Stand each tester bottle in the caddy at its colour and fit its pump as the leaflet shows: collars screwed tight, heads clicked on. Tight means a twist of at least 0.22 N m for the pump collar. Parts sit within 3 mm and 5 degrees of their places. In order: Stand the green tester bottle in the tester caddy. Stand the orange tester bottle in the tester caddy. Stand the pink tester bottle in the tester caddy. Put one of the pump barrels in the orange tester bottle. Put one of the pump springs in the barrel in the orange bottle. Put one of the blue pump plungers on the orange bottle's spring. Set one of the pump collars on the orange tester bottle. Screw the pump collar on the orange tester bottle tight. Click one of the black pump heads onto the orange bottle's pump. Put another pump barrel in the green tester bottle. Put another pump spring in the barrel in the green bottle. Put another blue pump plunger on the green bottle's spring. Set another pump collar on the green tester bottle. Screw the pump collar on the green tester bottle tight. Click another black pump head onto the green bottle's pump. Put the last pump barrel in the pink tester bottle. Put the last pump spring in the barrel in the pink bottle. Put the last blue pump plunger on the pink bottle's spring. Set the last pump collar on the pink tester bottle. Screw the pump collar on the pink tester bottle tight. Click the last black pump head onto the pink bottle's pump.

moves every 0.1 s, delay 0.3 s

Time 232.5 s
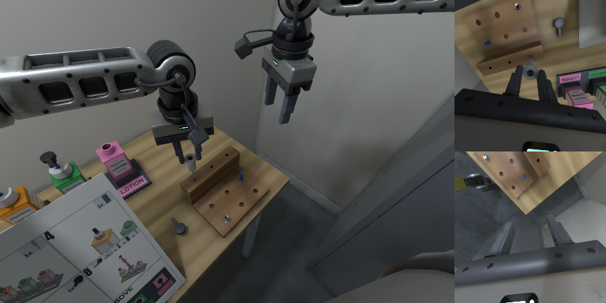C548 R526573343500600500469500595060e589508310 L477587325500600500404501472027e417526284 E483549

L458479511
L455482512
L454484513
L453485513
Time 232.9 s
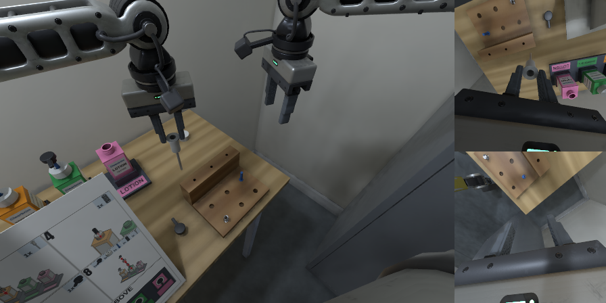C548 R526573343500600500469500595060e590508310 L466574328501600500404501472027e409520280 E483549

L453487513
L453489512500499501500
L455492512
L458495511
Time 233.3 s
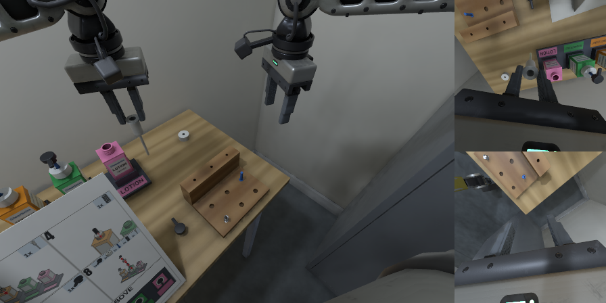C548 R526573343500600500469500595060e590508310 L448568333501600500404501472027e403519276 E483549

L464501509
L473507507
L486511503
L496512501
